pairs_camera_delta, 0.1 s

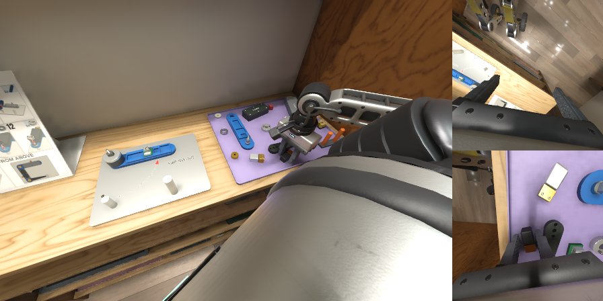R 200 17 520, 0 64 77, -59 -62 52, 32. L -404 122 3, 0 64 77, -74 51 -43, 110. Base. Head -42 50. Camera 434, 0 -64 -77

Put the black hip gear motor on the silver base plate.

R: position x=+0 y=+0 z=+0 grip=-32 | L: position x=+0 y=+0 z=+0 | base forward=+0 left=+0 turn_left=+0.0 | head pan=+0.1 tilt=+0.0
